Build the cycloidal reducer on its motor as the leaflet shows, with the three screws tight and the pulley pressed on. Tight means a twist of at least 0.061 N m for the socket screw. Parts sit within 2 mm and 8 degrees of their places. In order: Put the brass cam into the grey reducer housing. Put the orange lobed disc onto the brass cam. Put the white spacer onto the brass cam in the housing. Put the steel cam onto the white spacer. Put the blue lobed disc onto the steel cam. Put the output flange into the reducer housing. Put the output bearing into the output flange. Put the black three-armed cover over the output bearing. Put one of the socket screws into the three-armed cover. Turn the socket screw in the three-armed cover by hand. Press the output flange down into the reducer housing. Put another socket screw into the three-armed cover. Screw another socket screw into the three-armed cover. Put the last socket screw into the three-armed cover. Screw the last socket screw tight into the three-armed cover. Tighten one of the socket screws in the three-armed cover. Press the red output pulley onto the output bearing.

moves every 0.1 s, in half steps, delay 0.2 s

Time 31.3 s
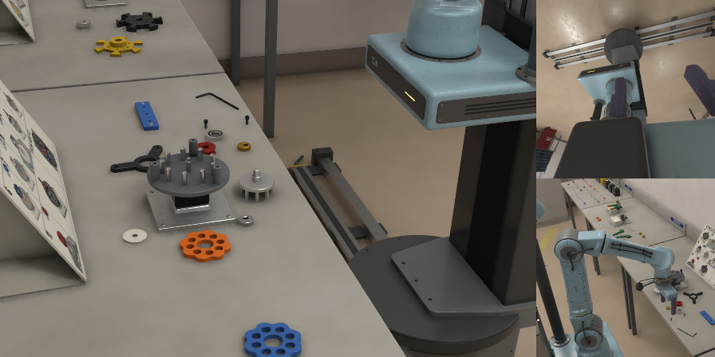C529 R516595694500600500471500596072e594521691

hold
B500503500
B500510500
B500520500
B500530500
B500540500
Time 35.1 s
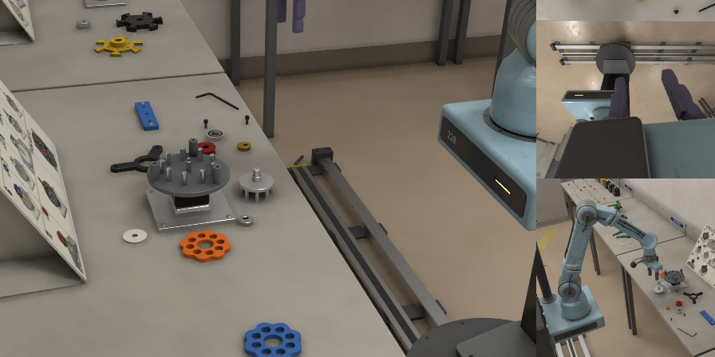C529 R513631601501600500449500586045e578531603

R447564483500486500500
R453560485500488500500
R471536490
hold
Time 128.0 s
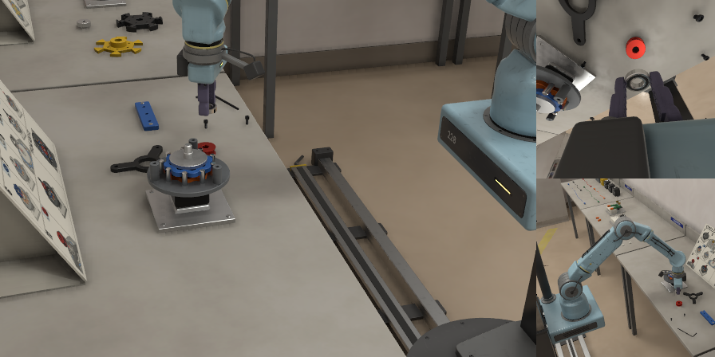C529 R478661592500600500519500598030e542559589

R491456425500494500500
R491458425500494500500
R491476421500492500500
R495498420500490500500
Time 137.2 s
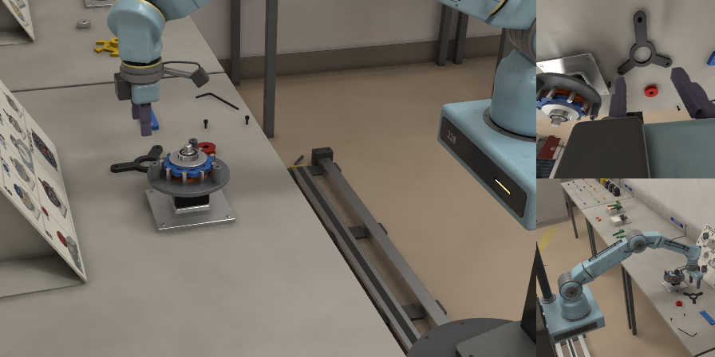C529 R454666579500600500465500594056e528582587

R500530502
R500522500
R500520500
R498512500
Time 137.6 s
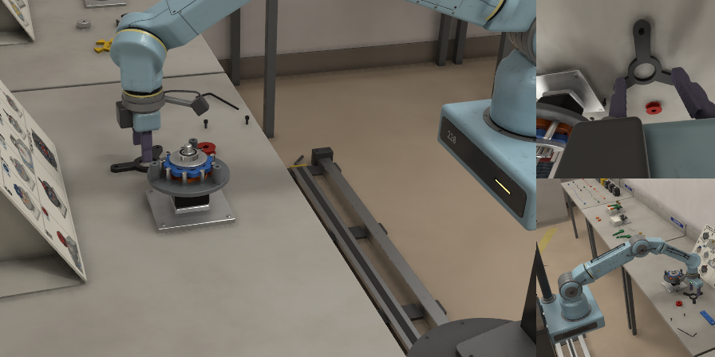C529 R454678580500600500465500594056e526588588

hold
hold
hold
hold
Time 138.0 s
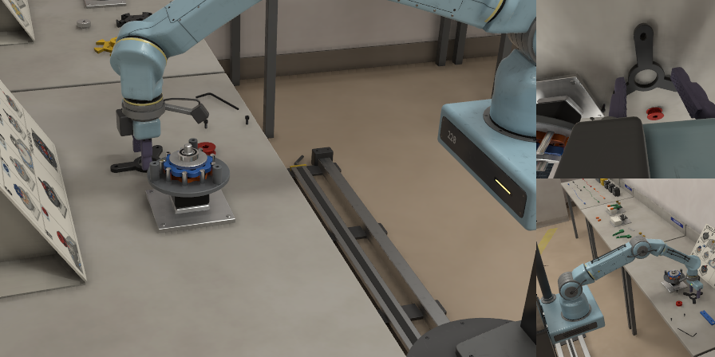C529 R454681580500600500466500594056e525590588

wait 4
R502502500
R506504500500502500500
R506506502
R504506502
R502506502
R500506500
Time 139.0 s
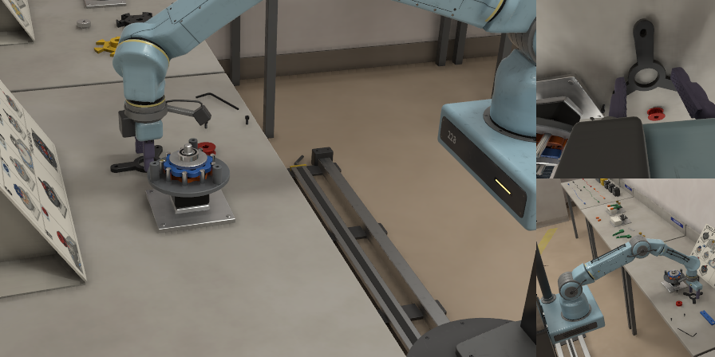C529 R455682580500600500466500594056e525589588

R500506500
hold
hold
hold
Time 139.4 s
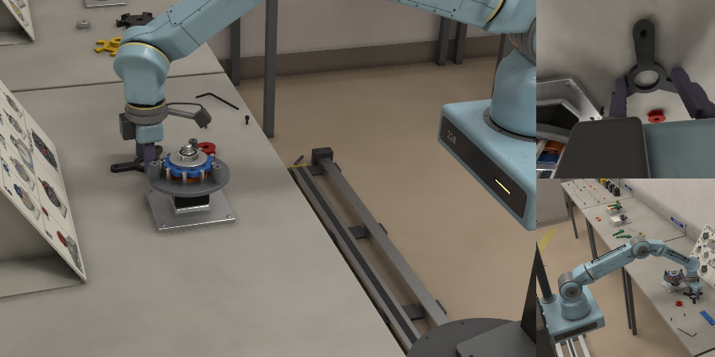C529 R455683580500600500466500594056e525590588

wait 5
R498500502500500500496
R496500502500500500488
hold
R500502500500500500494
hold
hold
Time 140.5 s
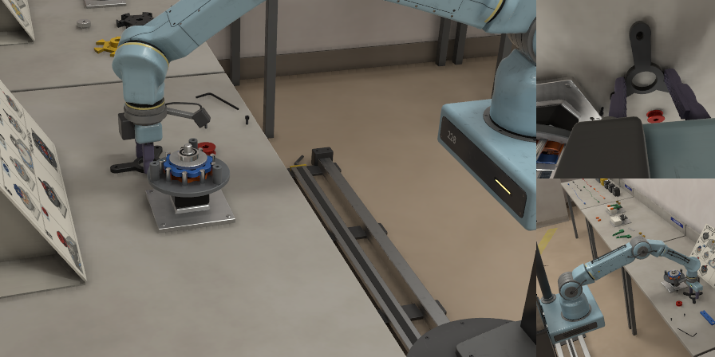C529 R455683580500600500466500594048e525590588

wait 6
R500490500
R500476500
R500452500
R500434500
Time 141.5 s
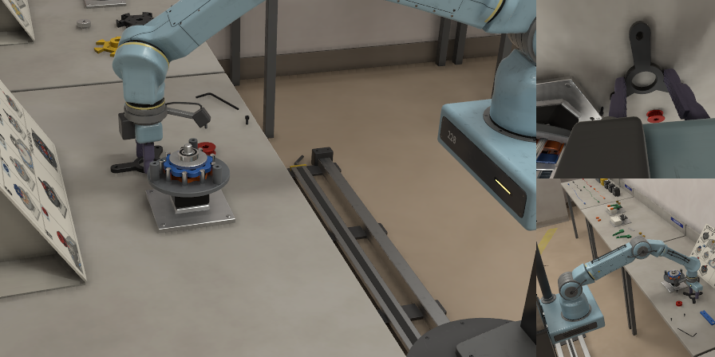C529 R455681580500600500466500594047e525589588

R500426502
R502430500
R507436490
R513442479
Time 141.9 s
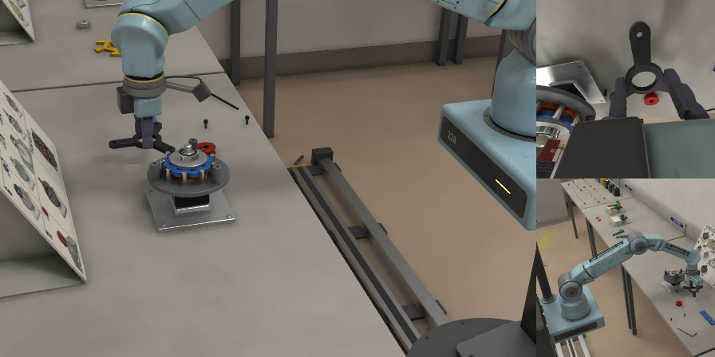C529 R455667581500600500466500594047e529580588

R518446471
R520450465
R529468454500496498500
R538488442500490498500
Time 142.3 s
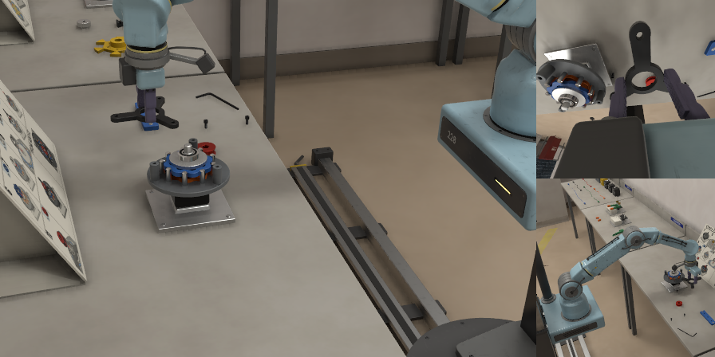C529 R457656577499600500466500594047e533574586

R540496436500488500500
R540496440500490500500
R538496440500490500500
R536498440500490500500
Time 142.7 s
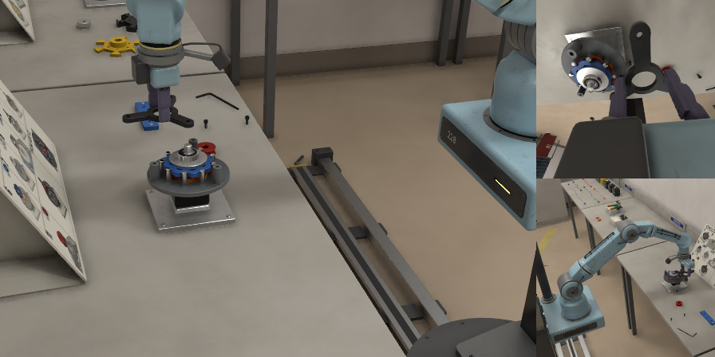C529 R465652565500600500461500592047e538568581

R529500452500494500500
R522504465
R518504469
R518502471
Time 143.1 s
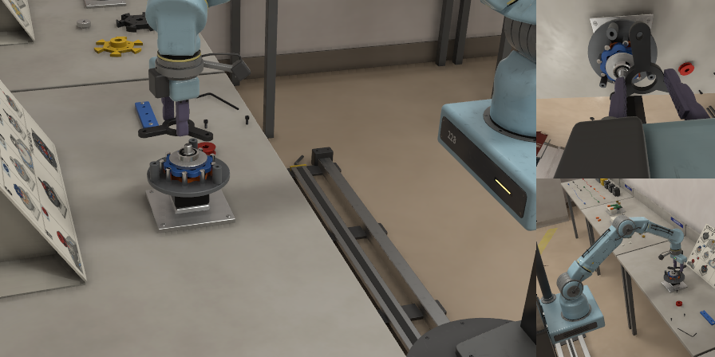C529 R473651552500600500455500589047e543564574

R511502481
hold
hold
hold
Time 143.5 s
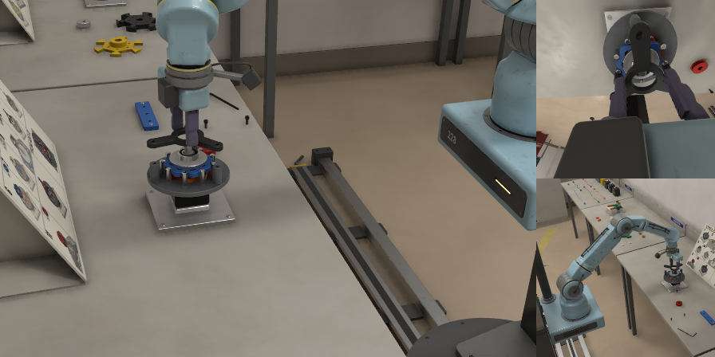C529 R476652547500600500455500589047e544564572

hold
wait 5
R502504502
R502508502
R500510502
